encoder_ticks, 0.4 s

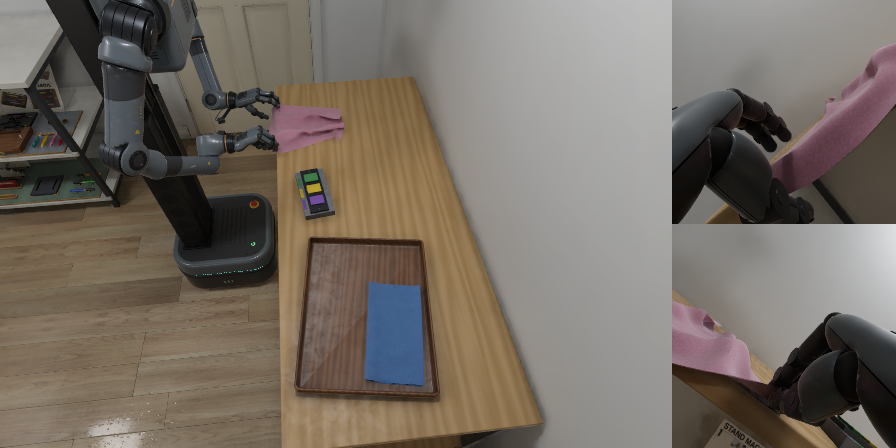R joints -21 34 -57 89 -112 -61 132, 322 -96 21, 77 -1 -64, 64 8 76, 0, tips 16 39 124, 24 50 125, 6 46 124, -13 40 63. L joints -10 43 -72 85 -101 -73 137, 308 134 -4, 77 0 -64, -64 8 -76, 62, tips 17 -7 124, 27 -86 125, 6 -86 125, -13 -40 67. Torso joints 766. Base. Camera 437 -1127 953, 6 58 -81, 99 -11 -1
1807,2440,1403,3065,771,1349,3553,0,16,39,124,24,50,125,6,46,124,-13,40,63,1934,2534,1225,3013,902,1212,3607,62,17,-7,124,27,-86,125,6,-86,125,-13,-40,67,766,0,0,2048

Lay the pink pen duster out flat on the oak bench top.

1807,2439,1403,3065,771,1349,3553,0,21,71,108,22,32,116,6,33,116,-13,40,59,1940,2535,1230,3012,907,1220,3608,62,17,-8,124,27,-86,125,6,-86,125,-13,-40,67,766,0,0,2048
